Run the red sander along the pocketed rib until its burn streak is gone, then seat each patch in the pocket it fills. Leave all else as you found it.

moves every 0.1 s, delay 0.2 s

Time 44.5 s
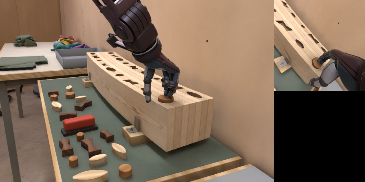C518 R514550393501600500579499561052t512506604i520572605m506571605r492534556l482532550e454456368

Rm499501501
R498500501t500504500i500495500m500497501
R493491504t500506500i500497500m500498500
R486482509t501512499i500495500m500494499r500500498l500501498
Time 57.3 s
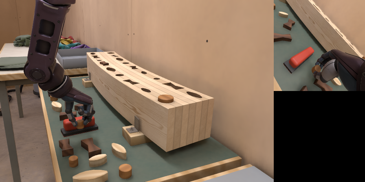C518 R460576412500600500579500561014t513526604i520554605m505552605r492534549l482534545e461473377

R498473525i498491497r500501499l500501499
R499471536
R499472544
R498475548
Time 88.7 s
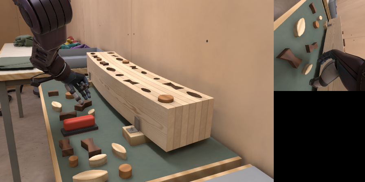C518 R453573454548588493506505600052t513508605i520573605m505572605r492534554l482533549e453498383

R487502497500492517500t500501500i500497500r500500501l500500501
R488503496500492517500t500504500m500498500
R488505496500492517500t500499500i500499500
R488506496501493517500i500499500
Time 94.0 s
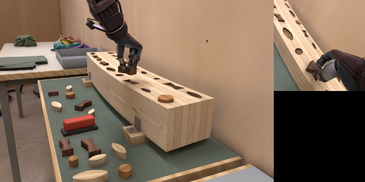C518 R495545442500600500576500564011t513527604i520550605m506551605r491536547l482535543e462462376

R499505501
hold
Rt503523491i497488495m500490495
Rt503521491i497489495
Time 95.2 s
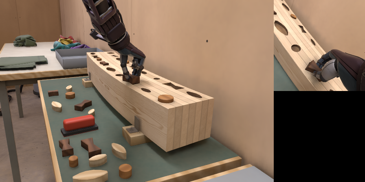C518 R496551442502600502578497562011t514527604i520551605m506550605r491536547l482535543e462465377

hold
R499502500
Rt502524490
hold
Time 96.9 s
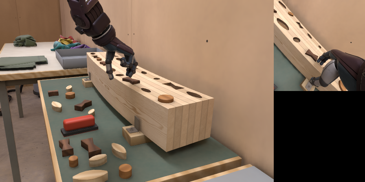C518 R484547419502600502587497549046t512510604i520568606m505568605r491534553l481533548e457450371

R475523458499510501500
R476524459499510501500
R477526460499510500500r500500501l500500501
R477529461499511500500
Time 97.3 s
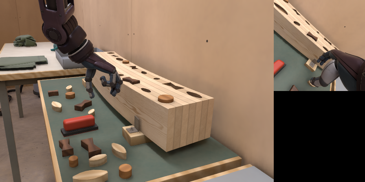C518 R474556404501600501593499537046t512510604i520568606m505568605r491534554l482533549e455451369

R478532462499511501500l500499501
R479534465499510501500
R481534470499509500500
R486530477499508500500
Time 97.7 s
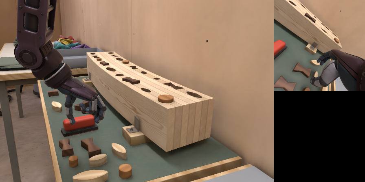C518 R465569388501600500597499523046t512510604i520568606m505568605r491534555l482533550e457462371

R491525485499506500500
R495519492
R498511498499502500500
R500505501
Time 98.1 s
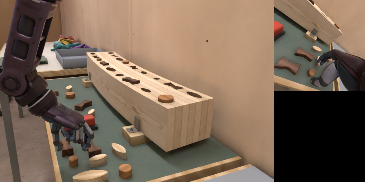C518 R460580380501600500599499515046t512510604i520568606m505568605r491534555l482532550e458474374

hold
hold
hold
hold
hold
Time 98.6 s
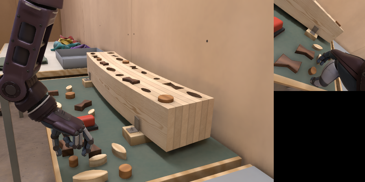C518 R461581380501600499599500513046t512510604i520568606m505568605r491534555l482532550e457475374

R500500502
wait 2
R500499501
hold
R500501501t500507500i500494499m500494500
R500508501t500513500i500488499m500488500
R500514502i500488500m500488500
R500513502t500510500i500490500
R500508501500500500500t500502500i500496500m500495500
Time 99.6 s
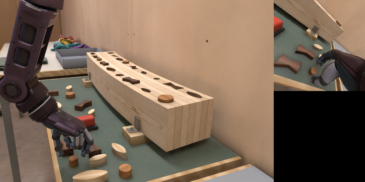C518 R461583380501600499599500514030t512518604i520561605m505560605r491534555l482532550e457478375

Rt500502500i500497500m500497500
Ri501500500m501500500
Rt501505499i500497500m500498499l501500499
R500499501t501512496i499494498m500495497r500500498l501500498
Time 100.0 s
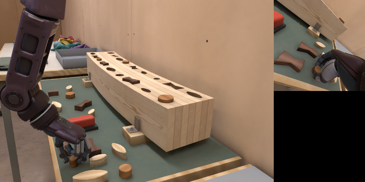C518 R461587381500600500599500514019t512523604i520554605m505554605r491534555l482532550e457480376

R500495502t502516495i498492498m499492497
R500488502i498492497r500500498l501500498
R500478501t501515495i499491497m500492497r500500498l501500498
R499473501m500492497r500500498
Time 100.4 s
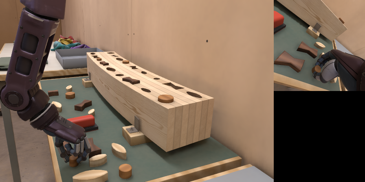C518 R461585381500600499599500514015t513525604i520553605m505553604r491534553l482533549e457478375

R499481501r500500498l500500498
Rr500500498l500500498
R500499501
Rr500500498l500500498
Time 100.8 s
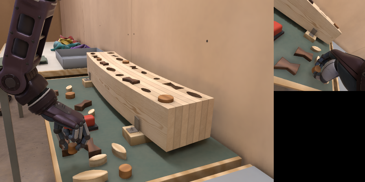C518 R461577381501600499599500514015t513525604i520553605m505553605r492534551l483533547e458471373

R500497501
R501487503
R503475506r500501498l500501499
R508466512
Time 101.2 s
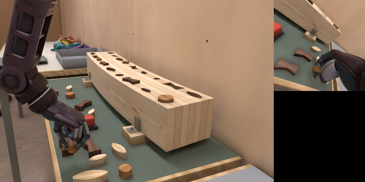C518 R461576381500600499599500514015t513525604i520553605m505553605r492534549l482533544e458469372

R514461520
R520461528
R524465533
R527470537
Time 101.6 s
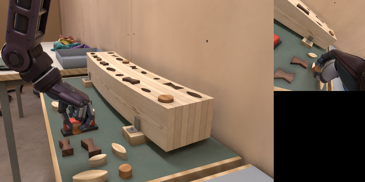C518 R465562386501600499599500513015t513526604i520553605m505553605r492535548l482534544e456453370

R529474540
R530478541
R532480541
R532484543
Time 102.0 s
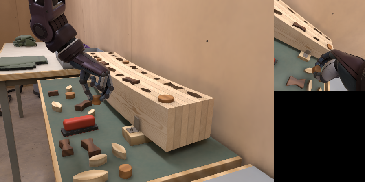C518 R477550401500600499599500514015t512526604i521553605m505553605r492535548l482534544e455446370

R532487543
R532490544
R532492544
R533495544
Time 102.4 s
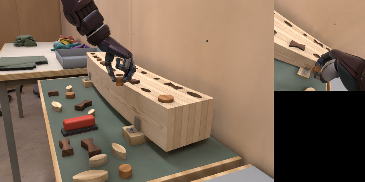C518 R491544419500600499599500514015t512526604i521553605m505553605r492535548l482534544e458452372

R533498544
R532501544
R531503543
R527506538e512532530
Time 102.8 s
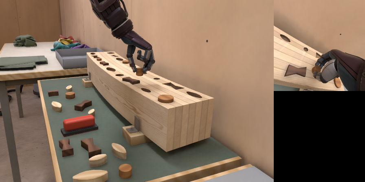C518 R505542437500600499599500514014t512526604i521553605m505553605r492535548l482534544e464467380

R521510531e510524528
R513512520
R506513510
R502509502
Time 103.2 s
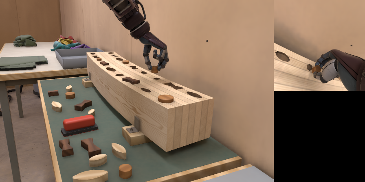C518 R517546452500600499599500514014t512526604i521553605m505553605r492535548l482534544e468478391

R500505500
hold
hold
hold
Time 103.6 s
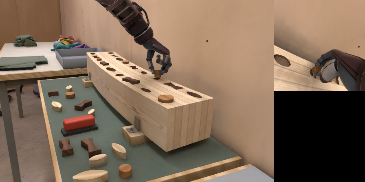C518 R517549452500600499599500514014t512526604i521553605m505553605r492535548l482534544e468480392

hold
hold
R498499499
hold
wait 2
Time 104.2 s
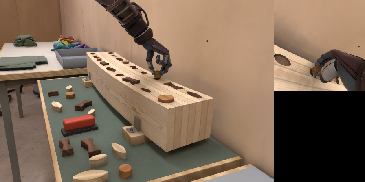C518 R517549452500600499599500514014t512526604i521553605m505553605r492535548l482534544e468480392

R498501500501500499500
R497503500503499499500
R497505500
R497505500501500499500
R498506501
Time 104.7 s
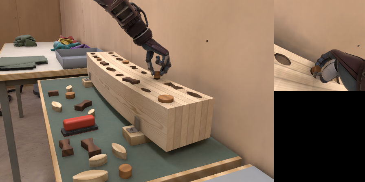C518 R517550452501600502599498514014t512526604i521553605m505553605r492535548l482534544e468480391

R498507500t500514496i498490497m500493498r500501499l500501499
R498507500
hold
hold
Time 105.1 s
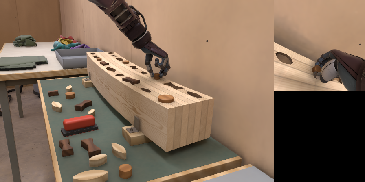C518 R517552452502600502599497514014t512526604i521553605m505553605r492535547l482534543e467481392

R498500500t501510497i498493498m500494498
R499499500t500503499i499498499m500498499
R499495500t500499500i500501500m500501500
R498489499t500497500i500503500m500503500
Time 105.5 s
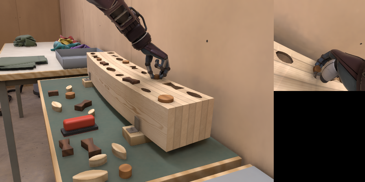C518 R516552452502600502599497514015t511526604i520553605m505553605r492536547l482535543e467481392

R492483494t500495500i500505500m500505500
R484480488500499500500t501484500i500516499m500516499r500500503l500500502
R473482478500498500500t501487501i500513500m500513500r500499503l500499503
R464485471500496501500r500498506l501498505
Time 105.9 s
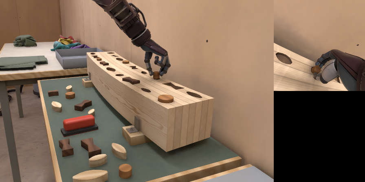C518 R515547450502600502599497514023t511522604i520557605m505557605r492536547l482535543e467477387

R457491466499495501500r500500504l500499503
R454496463499495501500r500500503
R454501462499495501500i499500500r500500503l500500501
R455505461499495501500r500500502l501500501
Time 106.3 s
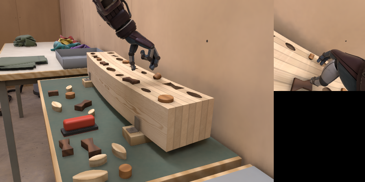C518 R500542438502600502598498520046t512510605i521569605m505569605r492534553l482533547e462462376

R457510462499495501500
R457514462499495501500r500500501l500500501
R458518464500495501500l500500502
R459521465500496500500
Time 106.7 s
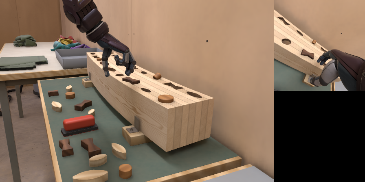C518 R481545422502600501596498527047t512510605i520569605m505569605r492534555l482533548e458450372

R461525467499495500500
R463530469499495501500
R467537471499495501500
R471541475499495500500
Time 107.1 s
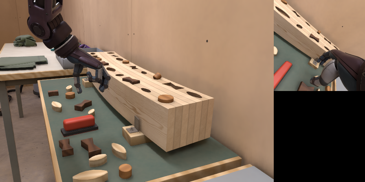C518 R464554408502600501594498533047t512510605i520569605m505569605r492534555l482533550e457454371

R479543483499496500500
R486541490499496500500
R492535495
R495526498499499500500
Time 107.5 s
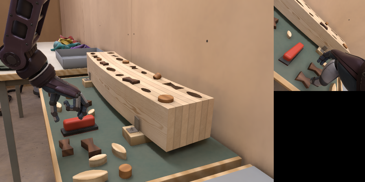C518 R454571398501600500592499539047t512510605i520569605m505569605r492534555l482533550e457471373

R498514500
R499506501
hold
hold
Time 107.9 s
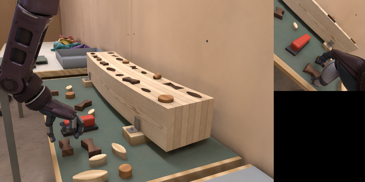C518 R452581397501600500591499541047t512510605i520569605m505569605r492534555l482533550e456478374

hold
hold
hold
R501500501
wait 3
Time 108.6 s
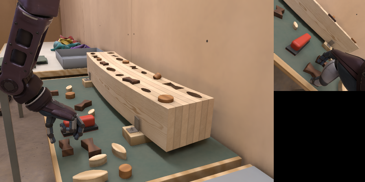C518 R452581397501600500591499541047t512510605i520569605m505569605r492534555l482533550e456478374

R499508502t500512500i500488500m500488500
R499516501
R499515501500500501500t500511500i500488500m500488500
R499508501t500512500i500489500m500489500
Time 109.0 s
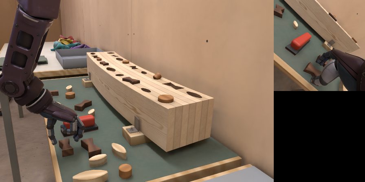C518 R452584397501600500591499541031t512517605i520560605m505561605r492534555l482533550e456481375

Rt501507498i500496499m500496499
Rt500503500i500496500m500496500
R500500501t501507498i500496499m500496499
R500499501t502519494i499490497m499490496r500500498l500500498
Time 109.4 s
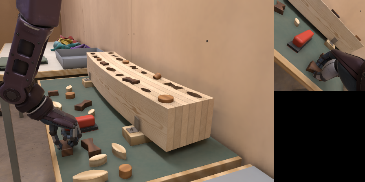C518 R452587397500600500591500541015t513525604i520553605m505553605r492534555l482533550e455483375

R500494501t504530486i498485494m499486493
R499488501t504530485i497484494m499486493r500500497l501500498
R499478500t504530485i497484494m500486493l501501498
R499473500t503529486r500500498
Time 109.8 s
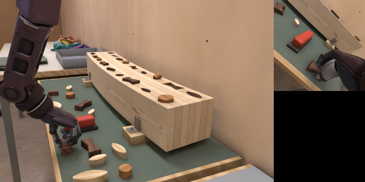C518 R452583397500600500591500541010t513528604i520552605m505551605r492534553l482533548e456481375

R499480501i498483493r500500498l500500498
Rt503526488i498484494m497487494r500500498l500500498
Rt502523490i498486495m497488495r500500498
Rt502520492i498489496m497490496r500500498l500500498
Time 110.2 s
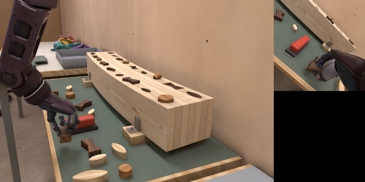C518 R452577397500600500591500541010t512528604i520551605m507551605r492534551l482534546e457474373

Rt502518493i498489496r500500498
Rt502516494i499490496m499491496r500500498l500501498
R501493502t502515495m500492497r499501498
R502481504
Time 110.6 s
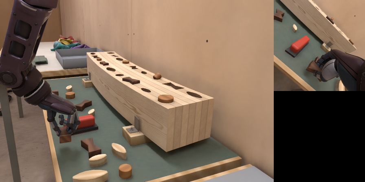C518 R452577397500600500591500541011t512527604i519551605m505551605r492534549l482534544e457474373

R506470511500501500500t503520493m499491496
R510463522500502500500t503522491i498490496m499490495r500501499
R513462532500503500500
R517466539500503500500t503523491i498489496r500501499
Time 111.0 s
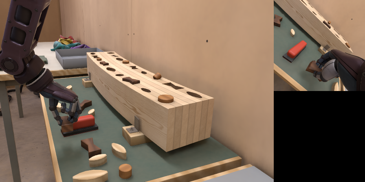C518 R454566402500600499592500540011t512527604i520551605m505551605r491535547l482535543e458464372

R519471544500503500500t504524490i498488496m499489495
R521474546500503500500t504525489i498487495m499488494
R522477548500503500500m499489494
R521479551501504500500t503524490m500489495
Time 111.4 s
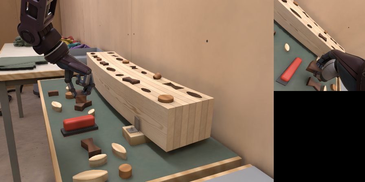C518 R462553418500600499594500535011t512527604i519551605m505550605r491536547l482535543e459458372

R521482552501504499500
R521485552500503499500t503523491
R521489552500503500500t503522491i499488495m499490495e513530523
R521492551500503500500t503521492i499489496e515529531
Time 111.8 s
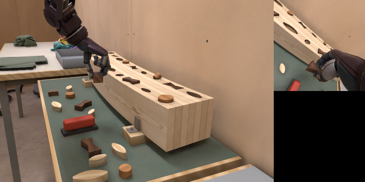C518 R472546439501600500595499531011t512527604i519551605m506550605r491536547l482535543e462466377

R521492552500503499500t503520492m498491495e515529535
R522493552500504499500i498490497m498491496
R522495552500504500500t503519493
R522496552500503500500t503520492i498489496e514512547
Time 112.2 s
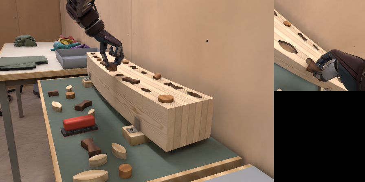C518 R481542460501600499597500526011t512527604i520551605m505551605r491536547l482535543e468479391

R521498551500503500500e514504550
R522501551501504499500t503520493e512500551
R520506547501503499500e508499548
R518509540500503499500e505497543
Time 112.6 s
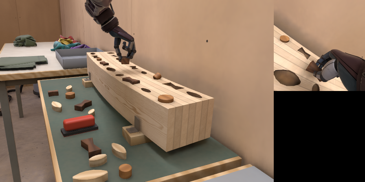C518 R491542482500600499598500521011t512527604i520551605m505551605r491536547l482535543e474483412

R513511528
R507513517
R502511508
R500507503t503519493i498490496m500492496
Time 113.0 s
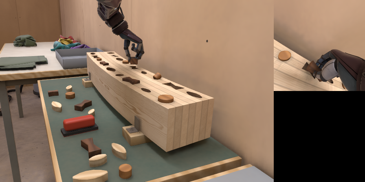C518 R497547495500600499598500518011t512527604i520550605m505550605r491536547l482535543e475483426

hold
hold
hold
Rt503521492i498489496m499491496
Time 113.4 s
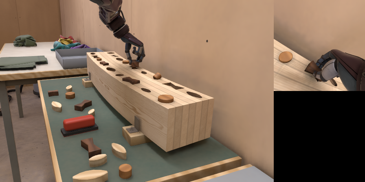C518 R498548495501600499598500518011t512527604i520551605m505550605r491536547l482535543e474484427

hold
R498500499
R497500498t503522492
R498499499
hold
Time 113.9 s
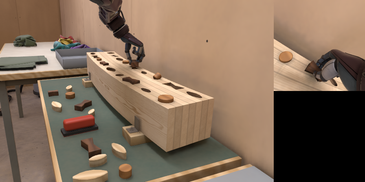C518 R497549495501600499598500518011t512527604i519551605m505550605r491536547l482535543e474484427

hold
R499502500502499499500
R500504500503497499500t503520492
R500505500502497499500
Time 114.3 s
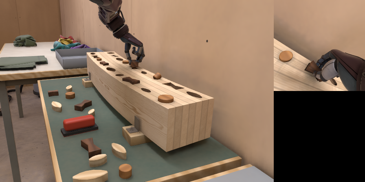C518 R497549495501600500598499519011t512527604i519551605m505550605r491536547l482535543e474485426

R499505500
R498506501
R499506501
R499504500t502522491i499488495
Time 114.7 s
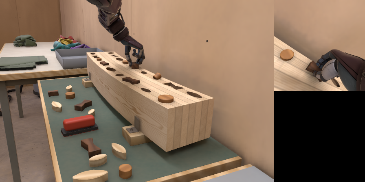C518 R498552495502600502598498521011t512527604i519551605m505550605r491536547l482535543e474486426

hold
hold
Rt502517494i499490497m500492497
R499500500t500506498i499497499m500497499
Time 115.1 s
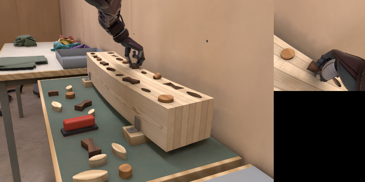C518 R498552495502600502598498521011t512527604i520551605m505550605r491536547l482535543e474486426

R499499500t500499500i500501500m500501500
R499498500t500497500i499503500m500503500
R499495500t500495500i500505500m500505500
R500491500t500485500i500516500m500516500r500500503l500500502
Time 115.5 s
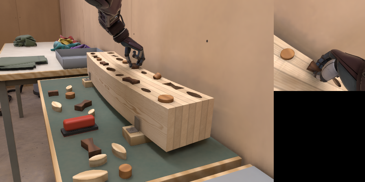C518 R498552495502600502598498521015t512525604i520553605m505552605r491536547l482535543e474486426

R502487495500499500500i500513500m500514500r500499503l500499503
R505486490500497500500t500491500i500509500m500510500r500498506l500498505
R505488488501492500500r500499503l500499503
R505491487501487499500l500500503
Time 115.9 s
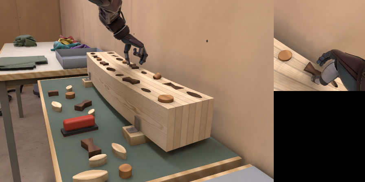C518 R499548493502600502597498523042t512512604i519566605m505567605r492535550l482534546e475484423

R505493486500483499500r500500502l500500501
R506495486500481499500l500500501e502485477
R506496486500480499500l500500501
R506495486500480500500r500500502l501500501
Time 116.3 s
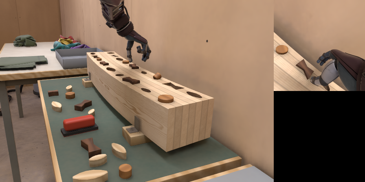C518 R502545487502600503588496547042t512512604i519567605m505567605r492534554l481533548e475479413

R506495486500481500500
R506495486500481499500l501500501
R506496486500481499500
R506497485500480499500
